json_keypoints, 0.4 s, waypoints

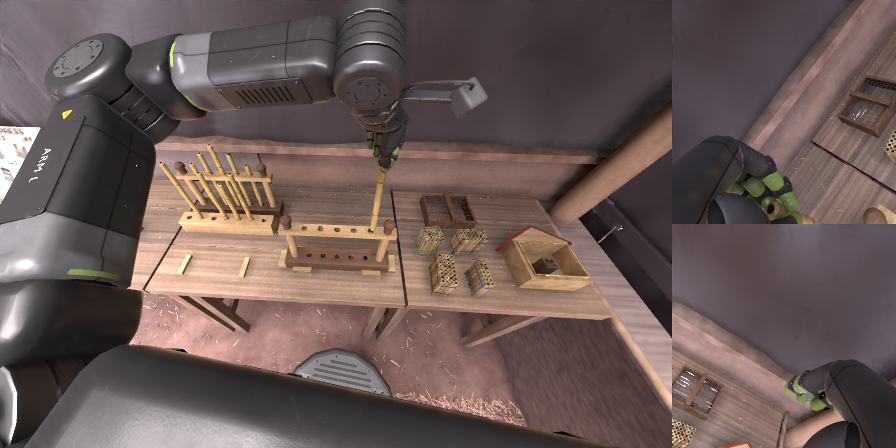R 412 -396 630, 0 0 -100, 100 0 0, 96, tips 15 -12 123, 21 106 124, 4 106 125, -13 107 122, -28 104 102. L 427 -19 402, -1 0 -100, -96 27 0, 1, tips 18 -45 123, 22 -60 123, 3 -63 123, -13 -79 122, -28 -81 109. Base. Head 10 52. Camera 66 10 671, 60 11 -79, 17 -98 0
{"right": {"points": [411.0, -396.0, 750.3, 353.6, -395.7, 630.0, 469.6, -395.7, 630.6], "thumb": [15.0, -11.9, 123.1], "index": [21.1, 105.6, 124.2], "middle": [3.9, 106.2, 125.3], "ring": [-12.5, 106.7, 121.6], "little": [-28.2, 104.3, 102.2]}, "left": {"points": [427.7, -19.0, 521.9, 417.0, -16.4, 401.9, 437.3, -22.2, 401.8], "thumb": [18.3, -45.4, 122.9], "index": [22.0, -59.7, 123.2], "middle": [3.0, -63.3, 123.2], "ring": [-12.6, -79.4, 121.6], "little": [-27.5, -81.4, 108.9]}, "base": [0.0, 0.0, 0.000], "head": [0.175, 0.908]}

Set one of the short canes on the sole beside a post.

{"right": {"points": [411.2, -395.5, 750.3, 353.7, -395.3, 630.1, 469.7, -395.4, 630.6]}, "left": {"points": [415.6, -22.8, 393.5, 411.9, -16.7, 273.3, 431.2, -22.2, 274.1], "thumb": [16.4, -58.5, 117.3], "index": [21.2, -54.5, 121.4], "middle": [4.1, -55.8, 120.2], "ring": [-12.5, -79.2, 121.7], "little": [-27.1, -80.8, 109.3]}, "base": [0.0, 0.2, 0.000]}
